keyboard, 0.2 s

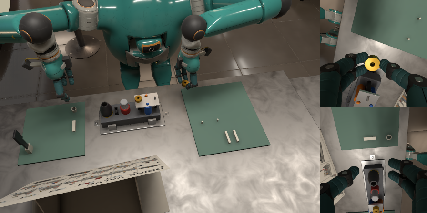R -292 615 493, 1 100 0, -14 0 99, 48, tips 0 -33 146, 12 32 146, -12 32 147. L 96 678 578, -1 100 0, 45 1 -89, 18, tips 0 18 146, 12 -17 147, -12 -17 146. Base. Camera 821, 1 82 57, 100 -1 0

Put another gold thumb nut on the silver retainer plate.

L> a12 r6 s4 q8 x15
